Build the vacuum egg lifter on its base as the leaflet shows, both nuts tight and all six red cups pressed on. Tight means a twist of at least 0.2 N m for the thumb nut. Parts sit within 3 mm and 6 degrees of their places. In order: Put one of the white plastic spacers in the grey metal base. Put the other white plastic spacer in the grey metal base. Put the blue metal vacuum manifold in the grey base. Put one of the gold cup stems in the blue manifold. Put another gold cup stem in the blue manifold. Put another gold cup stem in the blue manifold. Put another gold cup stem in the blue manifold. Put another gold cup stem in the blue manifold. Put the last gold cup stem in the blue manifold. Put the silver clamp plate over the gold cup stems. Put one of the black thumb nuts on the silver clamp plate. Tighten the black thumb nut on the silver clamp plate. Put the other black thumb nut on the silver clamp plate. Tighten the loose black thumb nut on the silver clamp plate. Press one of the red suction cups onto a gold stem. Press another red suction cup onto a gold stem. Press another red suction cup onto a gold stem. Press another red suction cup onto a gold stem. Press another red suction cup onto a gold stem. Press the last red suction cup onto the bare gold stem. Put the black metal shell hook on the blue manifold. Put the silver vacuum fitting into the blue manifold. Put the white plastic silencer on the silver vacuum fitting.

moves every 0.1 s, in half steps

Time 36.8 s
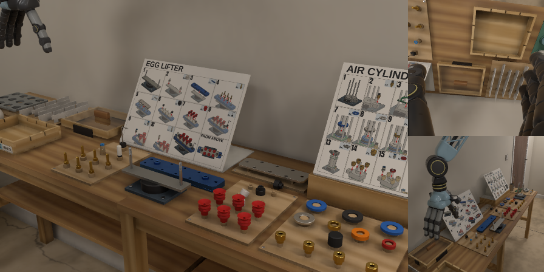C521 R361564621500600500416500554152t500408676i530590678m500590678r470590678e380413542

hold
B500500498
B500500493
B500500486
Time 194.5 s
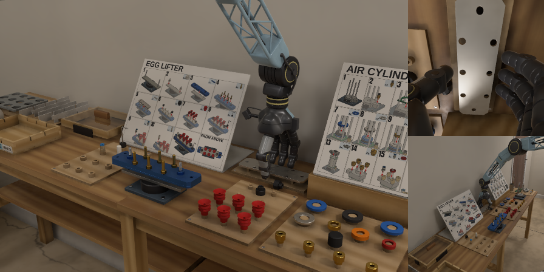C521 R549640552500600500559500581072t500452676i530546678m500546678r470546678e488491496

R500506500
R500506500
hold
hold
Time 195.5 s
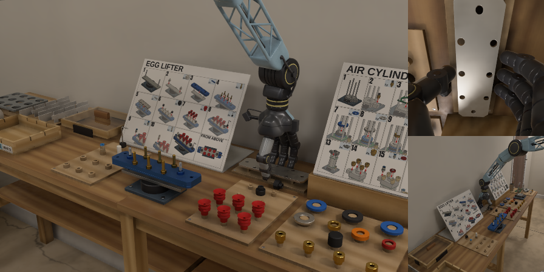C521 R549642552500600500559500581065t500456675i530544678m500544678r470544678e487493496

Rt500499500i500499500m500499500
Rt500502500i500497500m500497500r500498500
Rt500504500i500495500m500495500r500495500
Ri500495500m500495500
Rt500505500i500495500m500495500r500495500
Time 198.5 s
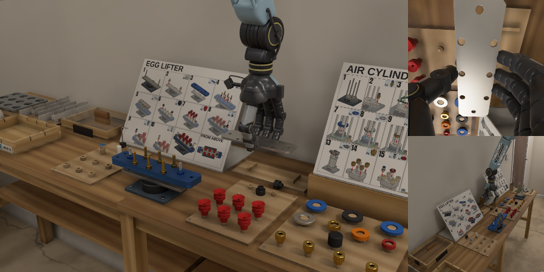C521 R534613537501600500559499581055t500460676i530538678m500538678r470538678e489446494

R437492491
R434498491
R434498493
R434500493
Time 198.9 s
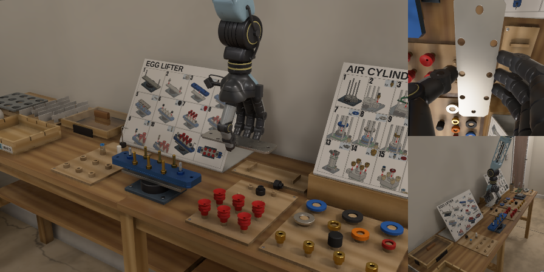C521 R520613535501600500559500581055t500460676i530538678m500538678r470538678e484440498

R432498495
R432496495
R434494493
R434494493
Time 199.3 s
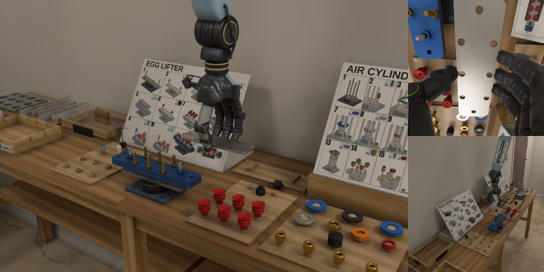C521 R506612534501600500559500581055t500460676i530538678m500538678r470538678e478435503

R432496492
R430498492
R431498493
R431500496
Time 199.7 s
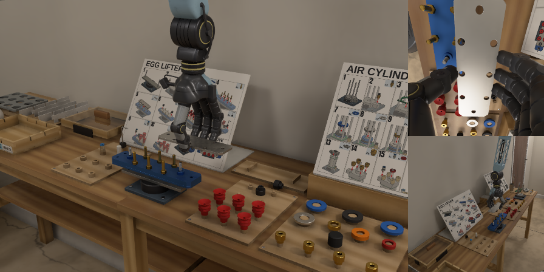C521 R492612533501600500559500581055t500460676i530538678m500538678r470538678e471431508

R429502497
R431506499
R435506501
R442506499
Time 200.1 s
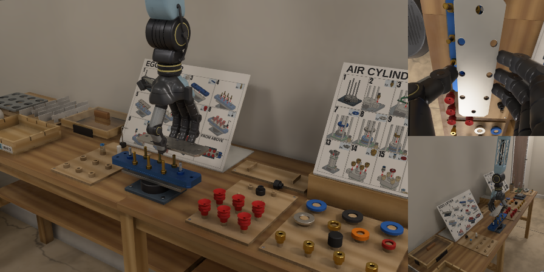C521 R477613532501600500559500581055t500460676i530538678m500538678r470538678e463430514

R450506502
R459504503
R466504502
R479508501
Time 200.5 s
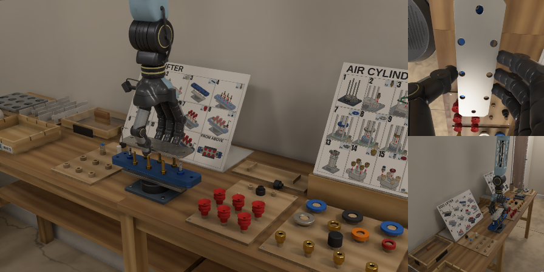C521 R468614533501600500559500581055t500460676i530538678m500538678r470538678e457431518

R489514500
R496512501
R499508501
hold
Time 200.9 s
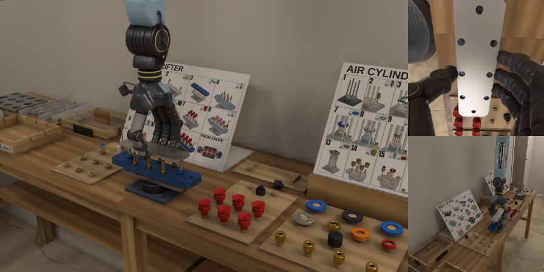C521 R466617533500600500559500581055t500460676i530538678m500538678r470538678e457433520

hold
hold
R501502499
R503504500
R501506501
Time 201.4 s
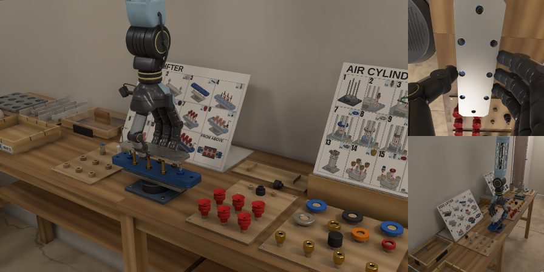C521 R466617533500600500559500581055t500460676i530538678m500538678r470538678e457434520

R501506501
R500504500
R500504500
R500504500
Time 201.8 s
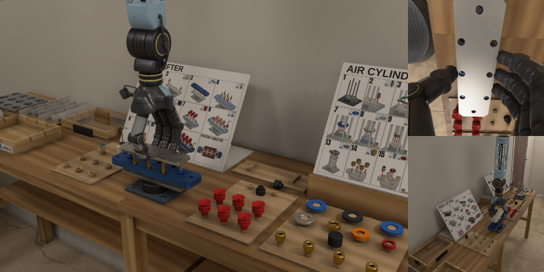C521 R467619533500600500559500581055t500460676i530538678m500538678r470538678e458435520

R500504500
R500502500
R500504500
R500504500
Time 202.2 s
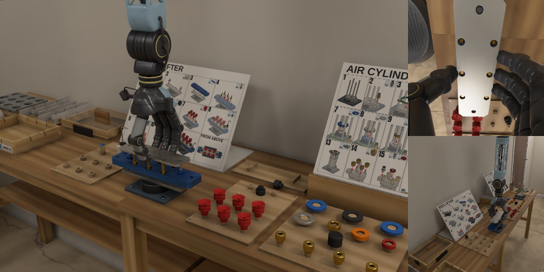C521 R466620533500600500559500581055t500460676i530538678m500538678r470538678e458436520

R499506501
R499508501
R499508501
R500508500
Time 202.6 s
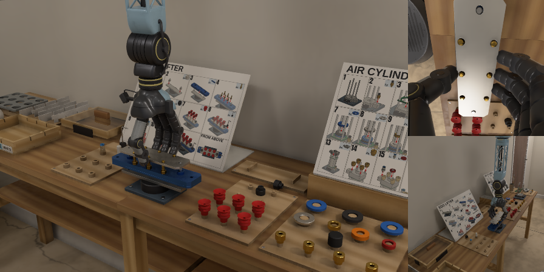C521 R466622533500600500559500581055t500460676i530538678m500538678r470538678e458438521

R500510500
R500510500
R500510500
R500508500
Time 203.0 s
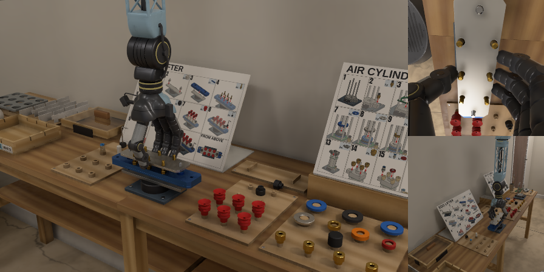C521 R466624533500600500559500581055t500460676i530538678m500538678r470538678e458440521

R500506500
hold
R500500500
R500502500
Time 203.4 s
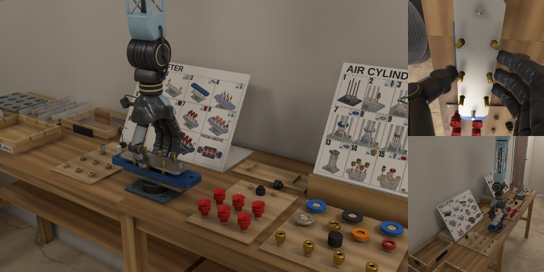C521 R466625533500600500559500581055t500460676i530538678m500538678r470538678e458441521

R501502499
hold
R500502500
hold
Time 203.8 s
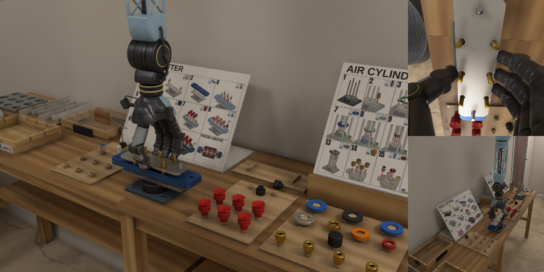C521 R466626533500600500559500581055t500460676i530538678m500538678r470538678e458442521

hold
R500500500
R500502500
hold
R500504500
hold
R500498500
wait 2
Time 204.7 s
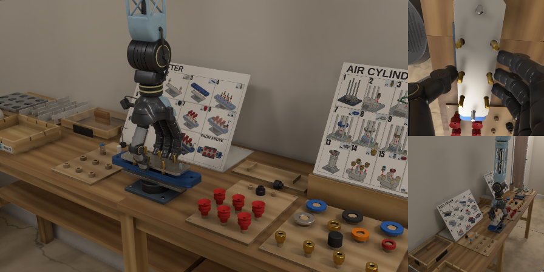C521 R466626533500600500559500581055t500460676i530538678m500538678r470538678e458442521

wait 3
R500500500i500494499r500494499
Rt500507501i500504502m500499501r500503501
Rt500486506i500531503m500518504r500528504
Rt500463505i500559496m500532504r500567492
R501502501t500451499i500569483m500545499r500566486
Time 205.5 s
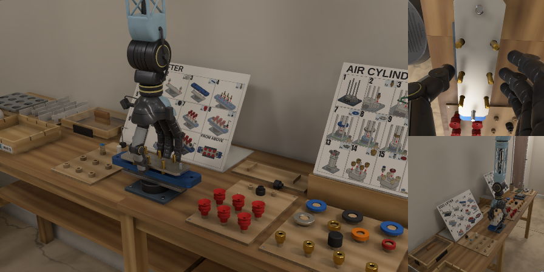C521 R466626533500600500559500581085t500446681i530570682m500555683r470570682e458442521

Rt500461495i500548481m500533496r500547481
Ri500521488m500520495
Rt500492497i500513489r500515489
Rt500496498i500510492r500510492
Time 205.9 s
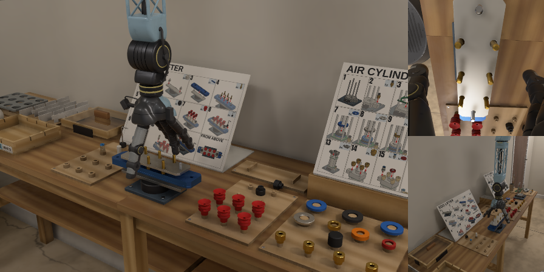C521 R467626533500600500559500581152t500410677i530617663m500589678r470618662e458442521

Rt500499499m500499500
R499494499t500501500i500502498m500496502r500501499
R499488499t500499499i500500499m500499500r500502498
R499478499t500502499i500500499m500497499
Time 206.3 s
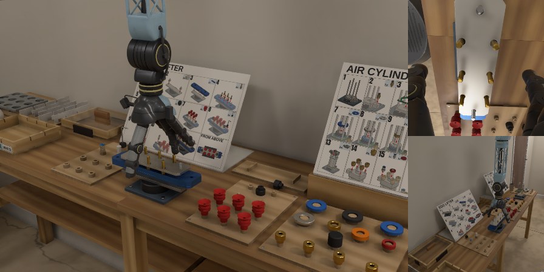C521 R466625533500600500559500581152t500410677i530623658m500587679r470622659e458441521

R500470500t500501500i500501500m500499500
R501460499t500506502i500499502m500490503r500500499
R506456497t500502500i500500501m500498500r500503497
R518458499497500497500t500504499m500496499
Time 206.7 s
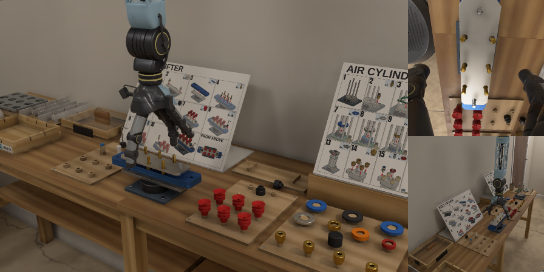C521 R466618533500600500559500581146t500413677i530624657m500582680r470620661e457433519

R531468501495502494500t500506499m500496498
R545482502492502488500t500509499i500501499m500492499
R559494499491500487500t500510499m500491499
R565498499489500485500t500509500m500490500
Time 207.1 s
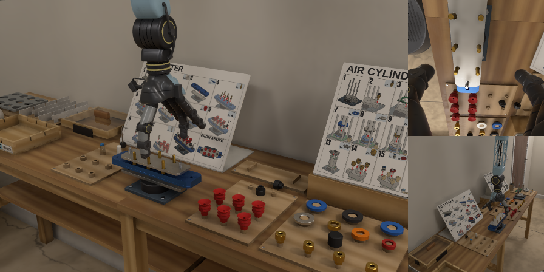C521 R476612533507600495559500581127t500423676i530623659m500573678r470621660e452430522

R568500500489500485500t500507500m500490500
R566500501489500485500t500506500m500490500
R564500501489500485500t500507500m500489500
R565500499488502484500t500508500m500489500
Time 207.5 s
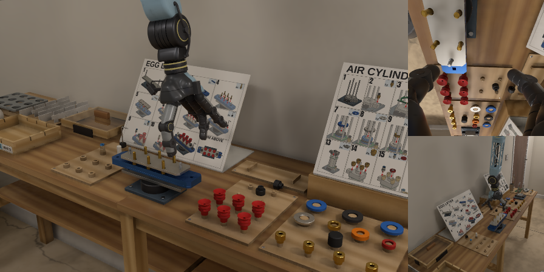C521 R491612533517598487559500580106t500431676i530623659m500560678r470621660e445435527

R565502499488502484500t500508500m500495500
R565500502491500484500t500509500m500495500
R566500501491500484500t500509500m500494500
R565500499489500485500t500509500m500491500
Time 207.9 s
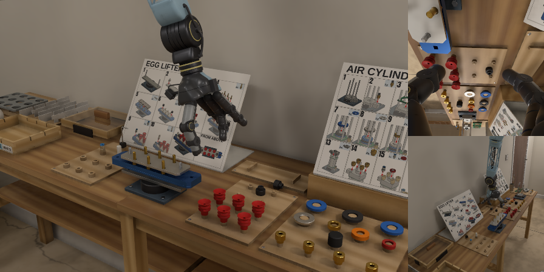C521 R505612533526594480560500580089t500440676i530623659m500552678r470621660e439443532

R565502497488500484500t500509499m500490500
R565502499489500483500t500508499m500489500
R565504499491500484500t500508500m500495500
R564508501491500487500t500509500m500495500
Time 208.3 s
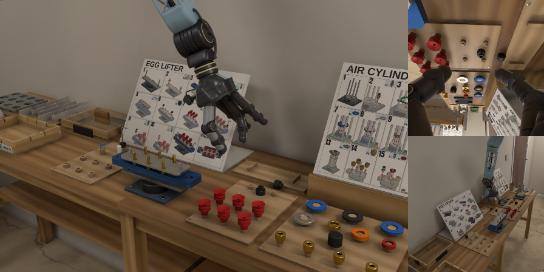C521 R519613532536589472561500579068t500449676i530623659m500541678r470621660e435453535

R564516504493500490500t500510500m500495500
R561526506t500511500m500495500
R555534506t500511500m500495500
R555538506t500505500m500495500
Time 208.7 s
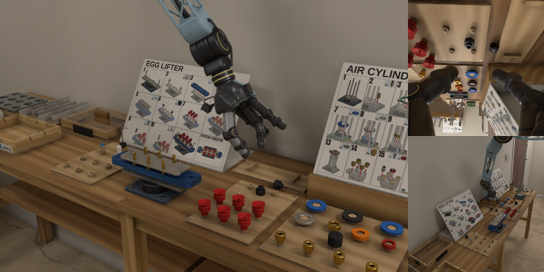C521 R532618533539587469561500579051t500461676i530623659m500536678r470621660e440464534

R556538508t500505500m500495500
R555540509t500501500m500498500
R552540509t500506499i500500499m500493498r500502498
R541542506t500503500i500502498m500497500r500504497
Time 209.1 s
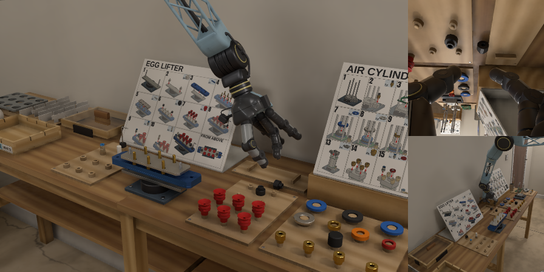C521 R544626535539587469561501579042t500465676i530622659m500531678r470621661e450476529

R527542502i500502498m500497500
R511540500t500507499i500501499m500490498r500501499
R506534497t500501500i500504497m500499500r500502498
R503526497i500505496m500503501
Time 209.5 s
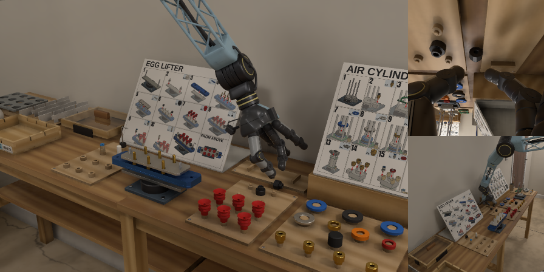C521 R548635535539587469561500579030t500470675i530621661m500524677r470623658e453486526

R501516499i500504496
R499508499
Ri500502498
Rm500501500
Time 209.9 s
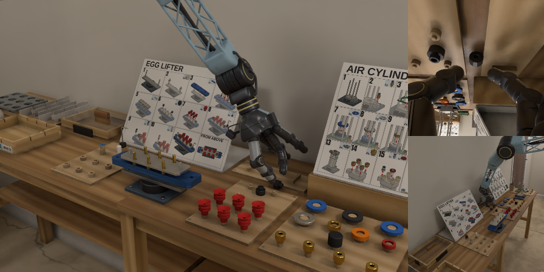C521 R548637535540587470561500579037t500469676i530622660m500529678r470625657e453488526

hold
R500500500
R500504500
R500508500
R500512497
